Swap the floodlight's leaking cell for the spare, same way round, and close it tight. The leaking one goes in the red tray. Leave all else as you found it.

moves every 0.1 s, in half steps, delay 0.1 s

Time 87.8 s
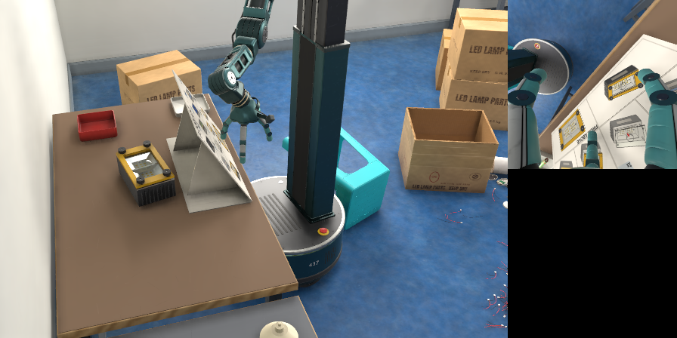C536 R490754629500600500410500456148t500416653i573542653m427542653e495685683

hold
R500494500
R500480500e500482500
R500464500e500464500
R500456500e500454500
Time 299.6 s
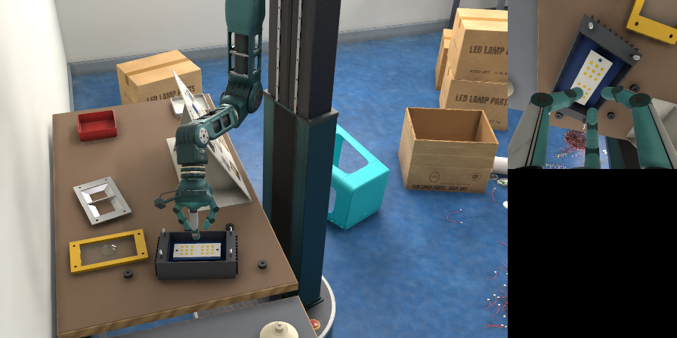C536 R460753530500600500496500600035t500474652i522513653m478513653e490698606

R498524501t500484500i514508500m485509500
R500524500t500486500i513508500m487508500
R500522500t500491500
R500522500
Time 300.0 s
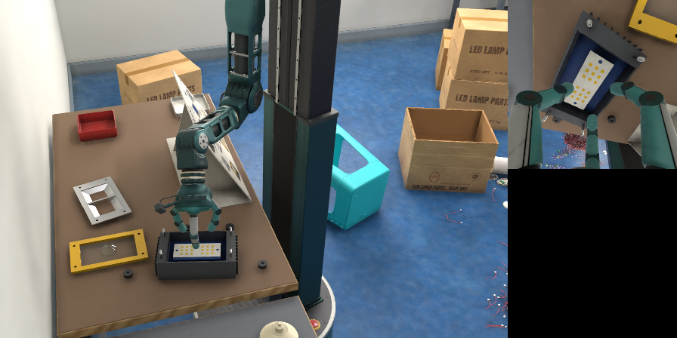C536 R460758530500600500496500600069t500456652i537521653m463521653e490698606

R500522500
R500524500
R498526501
R498530501
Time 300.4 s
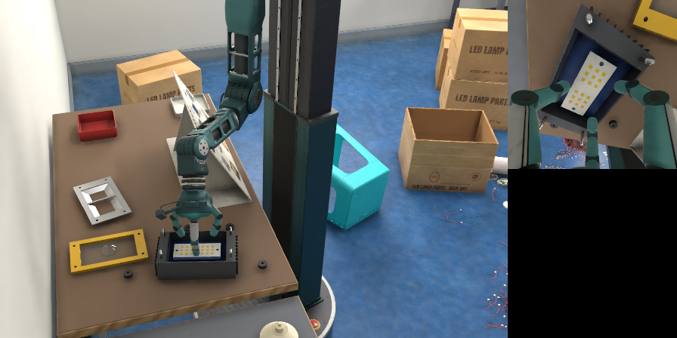C536 R460762530500600500496500600078t500452652i541524653m459524653e490698606

R500532500
R500530500
R500518500
R500506500
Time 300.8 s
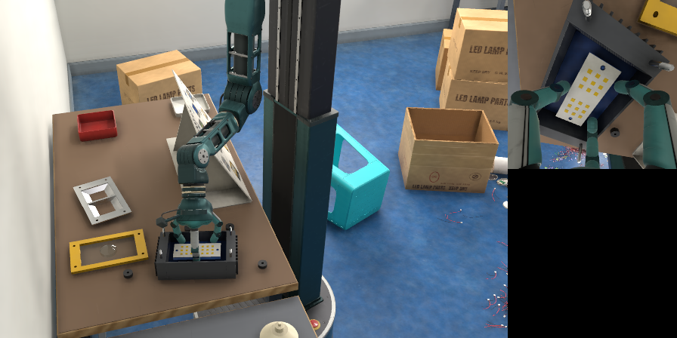C536 R460769530500600500496500600078t500452652i541524653m459524653e489698605

hold
R500500500
Rt500503500i497499500m503499500
Rt500505500i496497500m504497500
Rt500505500
Rt500499500i495497500m505497500
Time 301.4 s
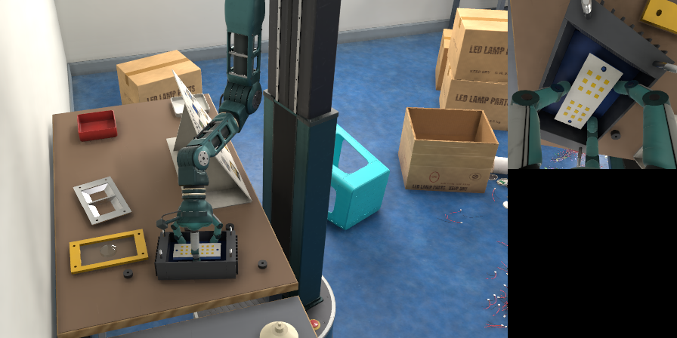C536 R460770530500600500496500600074t500454653i539523653m461523653e489698605

Rt500503499i496498499m504498499
Rt500509498i490494497m510494497
Rt500517496i482490494m518490494
Rt500518496i482490494m517490494
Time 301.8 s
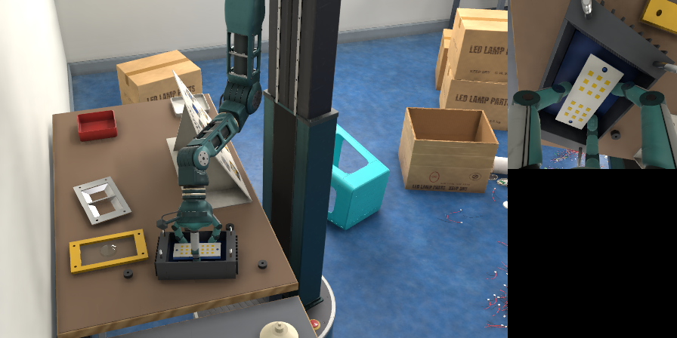C536 R460770530500600500496500600064t500456652i534519652m467519652e489698605

Rt500520495m515491495
Rt500519496i489494497m511494497
Rt500516497i493496498m507496498
Rt500515498i495497499m505497499
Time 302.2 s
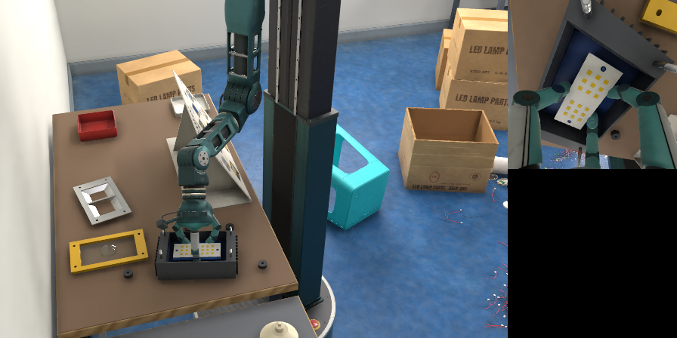C536 R460770530500600500496500600056t500455653i528516650m472516650e489698605

Rt500514497i496497499m504497499
Rt500513498i497498500m503498500
Rt500512498i498498500m502498500
R499500498i498498499m502498499
Rt500511498i499498499m501499499
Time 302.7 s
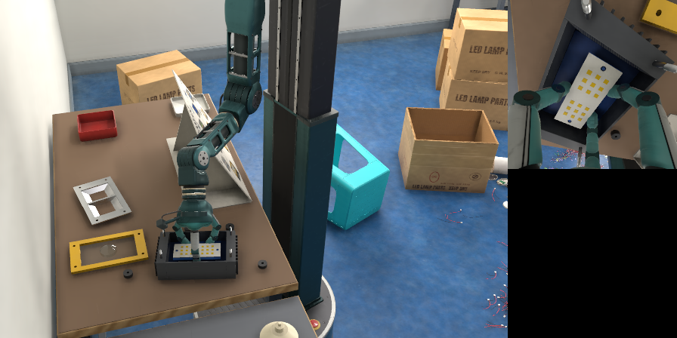C536 R460770530500600500496500600057t500455653i529517651m471516651e489698605

Rt500510499i500499500m500499500
Ri500499500m500499500
Rt500512498i498497499m502498499
Ri497497499m503497499
R500498500t500511498i498498499m502498499
R500492500i499498500m501498500
R500480500i499498500m501498500
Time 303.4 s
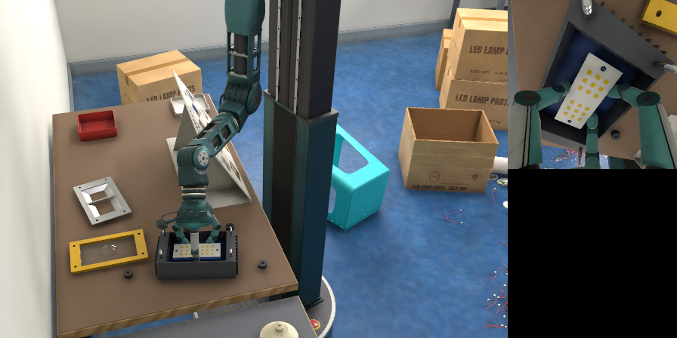C536 R460770530500600500496500600058t500455653i529517651m471517651e489698605

R500466500i499498500m501498500
R500454500t500510498i499498499m501498499
R500446500i500498499m500499499
R500444500i500498500m499499500
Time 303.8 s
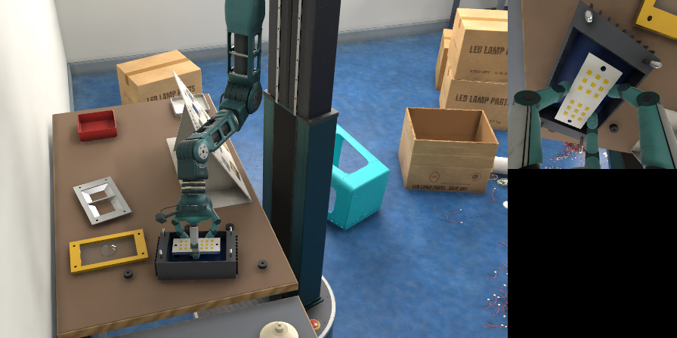C536 R460763530500600500496500600058t500455653i529517651m471517651e490698605

R500446500i499498500m501498500
R500460500t500512498i497496499m503497499
R500480500
Ri497498499m503498499
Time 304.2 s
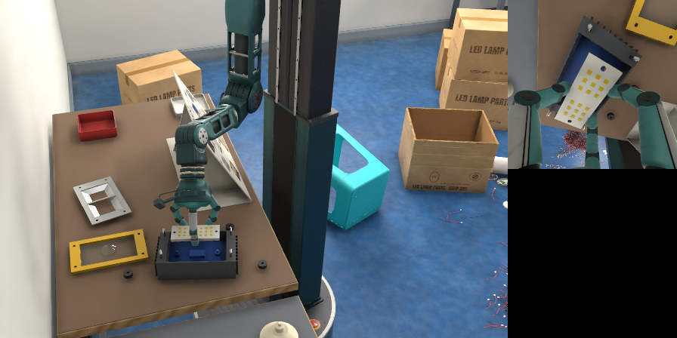C536 R460753530500600500496500600058t500455653i529517651m471517651e490698606

Rt500511498i498499499
Rm502499499
R485498497500494500500i498499500m502499500
R457496493500484500500
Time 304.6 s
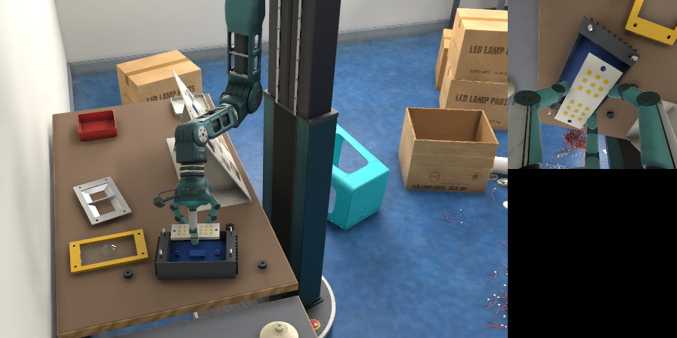C536 R460752530500600500496500600058t500455653i529517651m471517651e490698606

R425494486500470500500
R397492478500458500500
R382490476500452500500t500510498i499499499m502499499
R376488477500448500500m501499500
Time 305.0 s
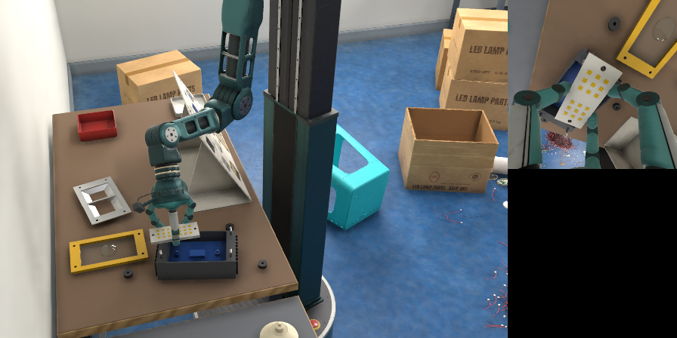C536 R443751526500600500472500596058t500455653i529517651m471517651e482697596

R381488478500438500500t500509499i500499500m500499500
R391490480499422503500t500510499i499499500m501499500
R418492485499408503500t500510498m502499499
R451494491500400500500
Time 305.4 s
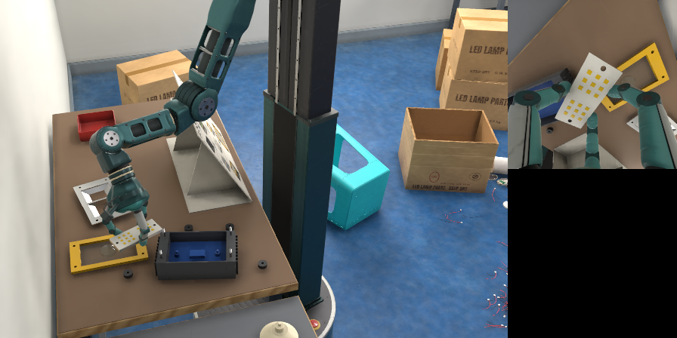C536 R419749522499600500430500571058t500455653i529517651m471517651e460688580

R479496496500398500500i499499500m501499500
R496498498498398501500
R502498499499396503500i498498499m502499499
R502498499500396504500
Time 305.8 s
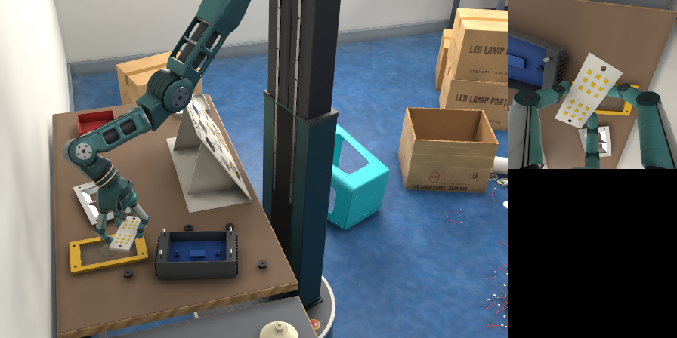C536 R415749521499600499400499505059t500455653i529517652m471517652e446674567

R502498499500398504500i499499499
R502498499499398503500i498499500
R502498499501398502500t500511498i497498499m503498499
R500498500503398501500t500512498i496497499m504497499
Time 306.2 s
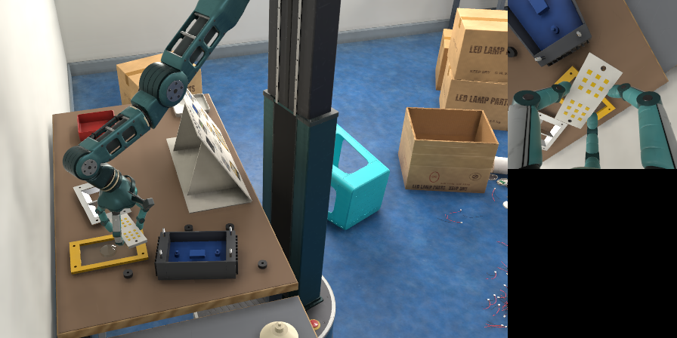C536 R415749521498600497423497437058t500455653i529517651m471517651e444665557

R502500499504396500500
R501498497506396499500
R502500499504398500500i497498499m503498499
R500500500503398501500
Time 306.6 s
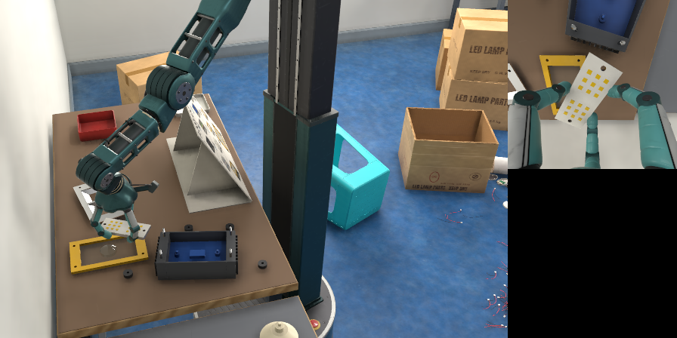C536 R415748521500600499487499401058t500455653i529517651m471517651e448664552

R502502503501398502500t500511498i498498499m502498499
R500500504501398502500
R492510526501408502500
R477522557501424502500i497498499
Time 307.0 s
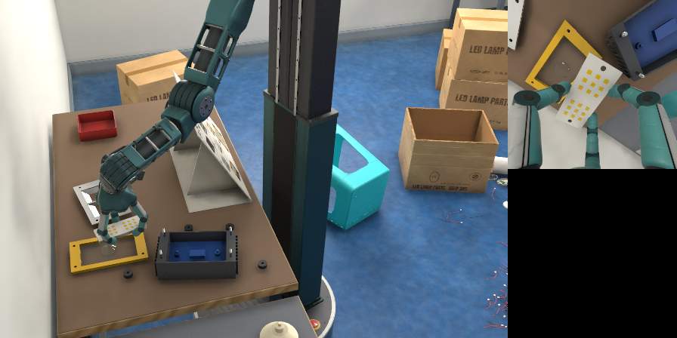C536 R414749522500600500557500418058t500455653i529517651m471517651e459677560

R466536589503456501500t500512498i496497499m504498499
R458542603503494501500i496497499
R455544607501518502500
R455546607501528502500
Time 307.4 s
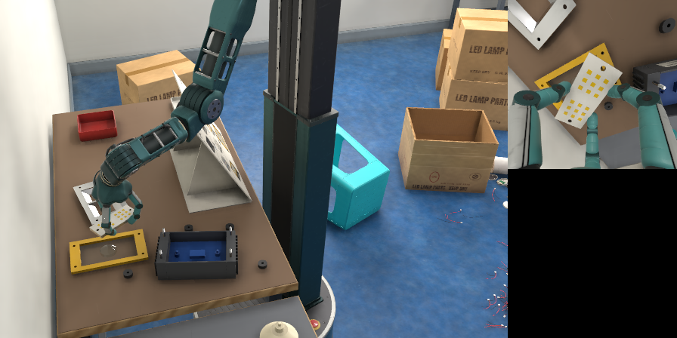C536 R407756540500600502574501433058t500455653i529517651m471517651e464687575

R457546606502532503500
R456544608502532503500
R462546594502526503500
R473554569501520502500
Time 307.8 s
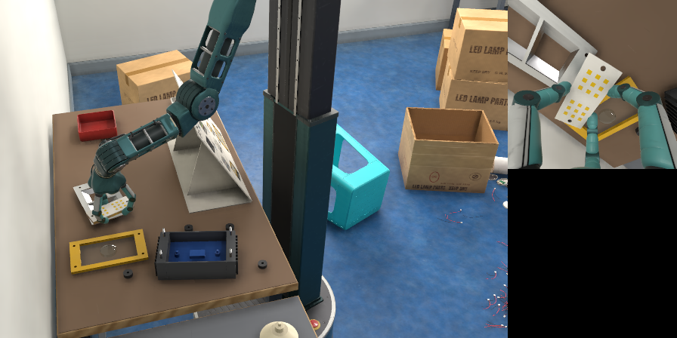C536 R398766562499600502558503418058t500455653i529517651m471517651e460689583

R483552538501512502500
R492538514
R498522501
hold
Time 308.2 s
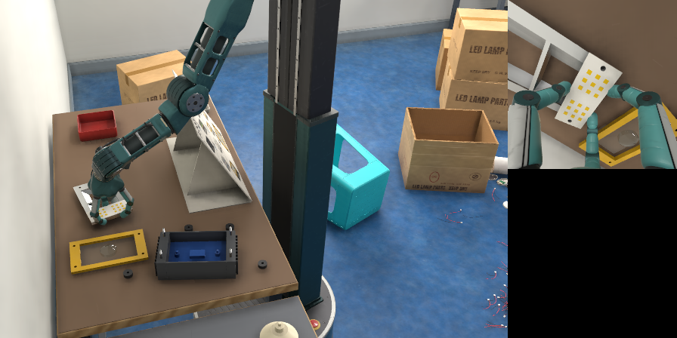C536 R395776570499600503552503414058t500455653i529517651m471517651e454687584

hold
hold
hold
R500502500t500506499i499499500m502499500
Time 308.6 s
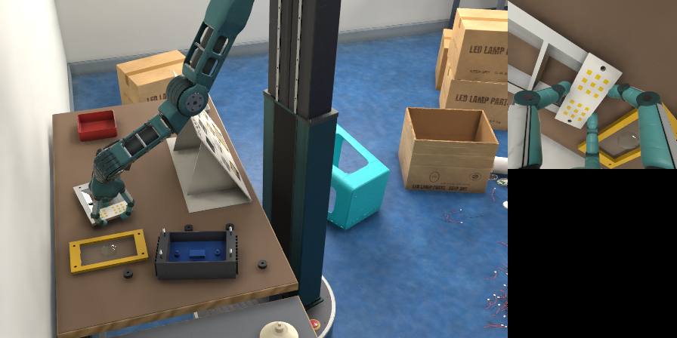C536 R395776570498600503552503415058t500455653i529517651m471517651e454686583

Rt500499500i499500500m500500501
Ri501500500m499500500
Rt500499500i502501500m498501500
Rt500499500i503501500m498501500
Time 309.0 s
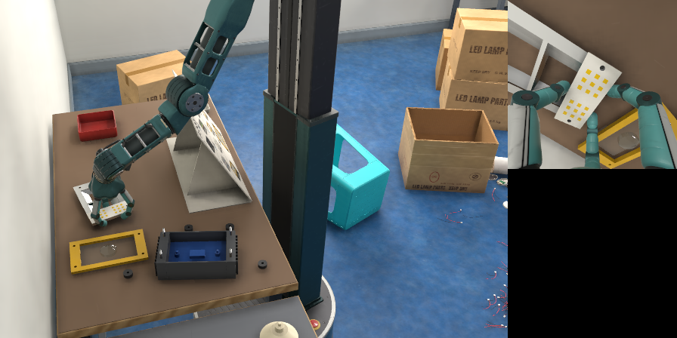C536 R395776570498600503552504415061t500452653i530517651m470517651e454686583

Rt500498500i503502500m497502500
Rt500496500i509505501m491505501
Rt500498500m491505501
Rt500501500
Rt500503499i503502500
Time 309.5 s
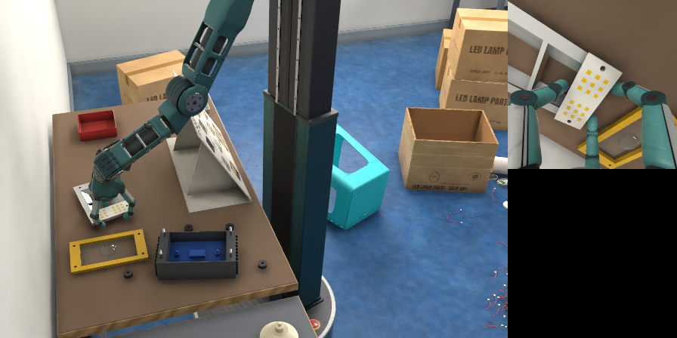C536 R395776570498600503552504415074t500449653i537521652m463521652e454686583

R499488498t500504499
R501466497t500502500
R511450480500494500500
R529444446499484498500
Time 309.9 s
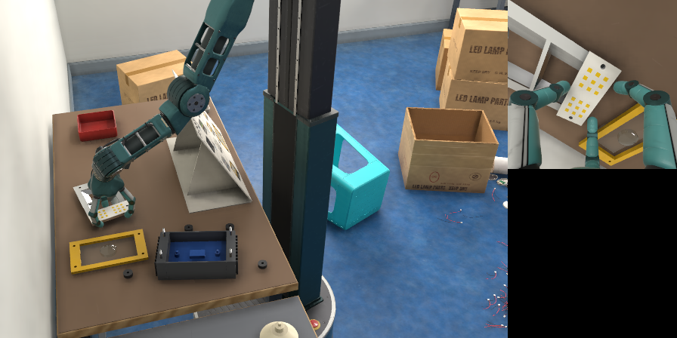C536 R395773569498600503552504415076t500453652i540523652m460523652e455687584

R542446413499474498500
R550452390499468498500
R554460381498466497500
R555460378498466497500
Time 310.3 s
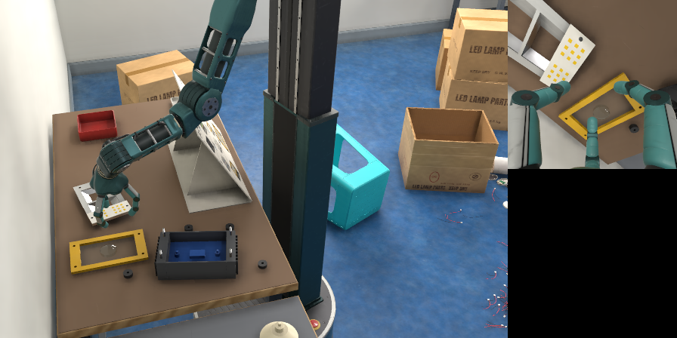C536 R402762554498600502565503424076t500453653i540523652m460523652e463690582

R552460382498482497500
R551460385496510498500
R540470410496548498500
R523484448497584499500
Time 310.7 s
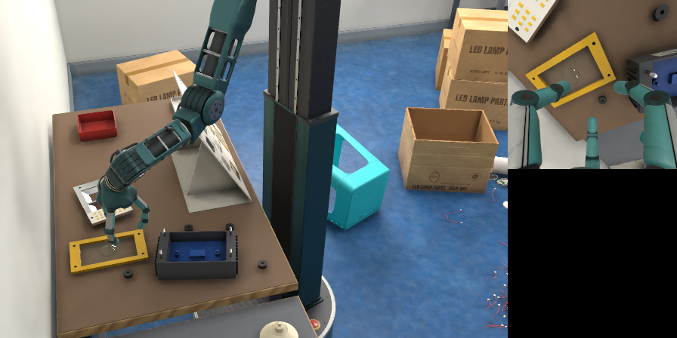C536 R414754529499600501573501432076t500453653i540523652m460523652e464685569

R508494482497606499500
R499498498497614499500
R496498505496614500500
R498498504496616500500
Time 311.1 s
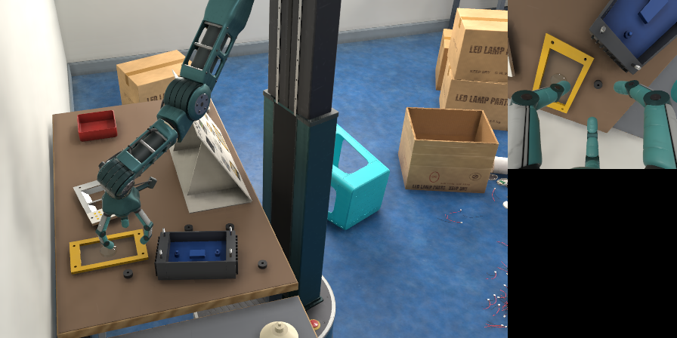C536 R417752521499600499513499401076t500453653i540523652m460523652e455672556

R500500504495616499500
R499498503496614498500
R498500501498614497500
R497500499498614497500
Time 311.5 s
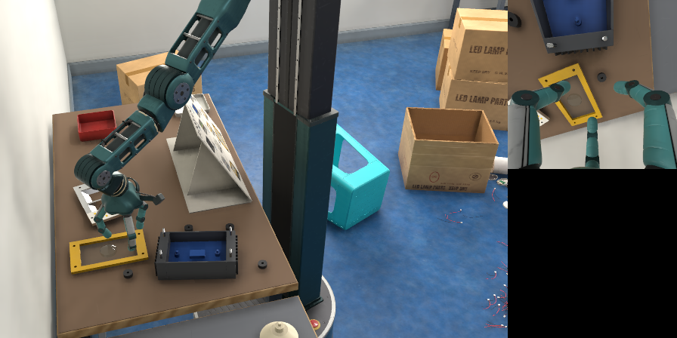C536 R417752522497600498436496424076t500453653i540523652m460523652e446665555

R498500501500614496500
R499500503500614496500
R499500503500616496500
R504502502499614498500
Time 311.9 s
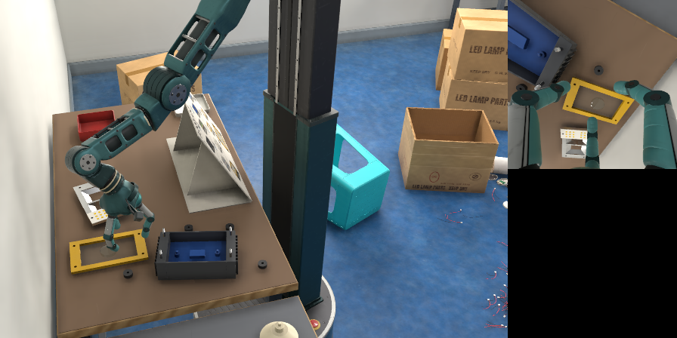C536 R416751521498600500400498496076t500453653i540523652m460523652e445671564

R519502505498612501500
R549504509498608501500
R579504512497600499500
R609504518498586501500
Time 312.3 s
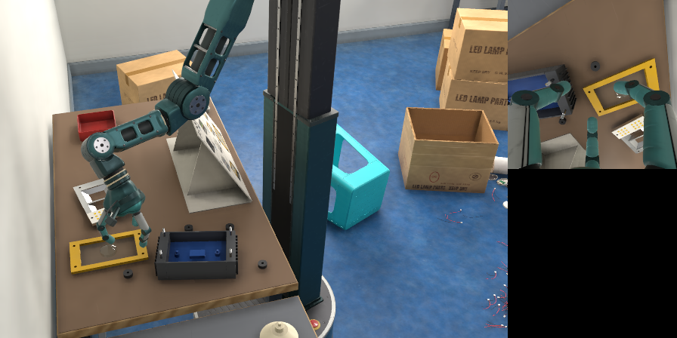C536 R421752522500600501428499569076t500453653i540523652m460523652e458686578

R629504520498572501500
R637506521500564500500
R622506520500554500500
R594504515500540500500
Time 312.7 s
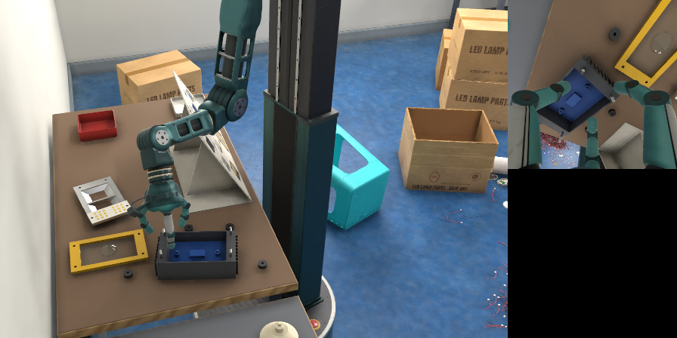C536 R446752526500600500476500597076t500453653i540523652m460523652e482697595

R562504511498526501500
R528502505
hold
hold
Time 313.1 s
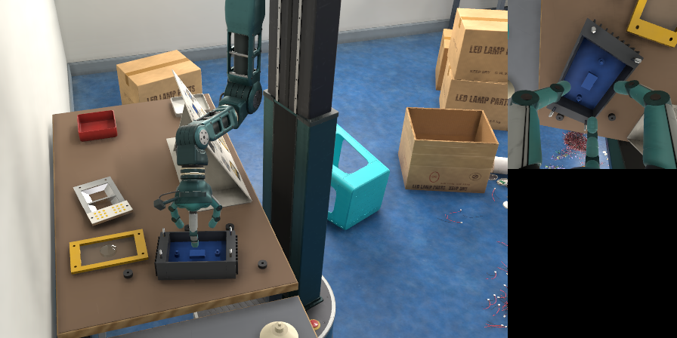C536 R460753528499600500496500600076t500453653i540523652m460523652e490698605

R500514500502500499500t500502500i499499500m501499500
R500526500t500507500i494496500m506497500
R500532500t500512500i490494500m510494500
R499532498t500512500i490494500m510494500
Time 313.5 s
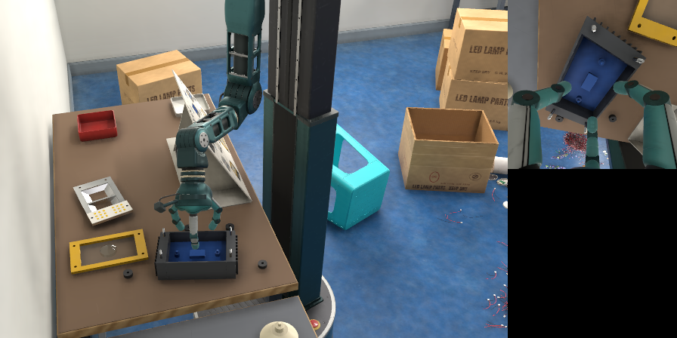C536 R460756528500600500496500600072t500456653i538522652m462522652e489698605

R499532498t500503500i497498500m503498500
R498532501t500507498i491495498m509495498
R498534501499500498500t500502500i498499500m502499500
R500538500t500506499i494497499m506497499
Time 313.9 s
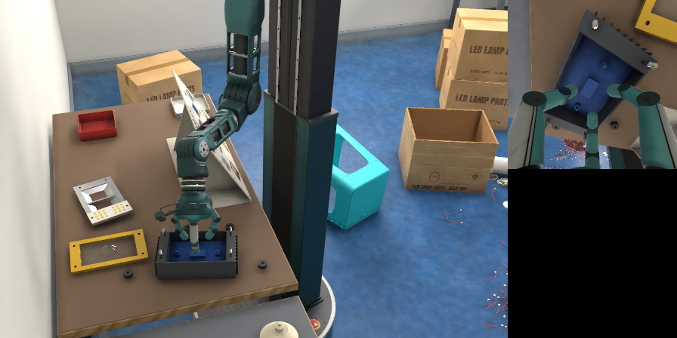C536 R460762528500600500496500600051t500466652i529517652m471517652e489698604

R500536500t500499501i501501501m499501501
R501532502
R500518500
R500506500
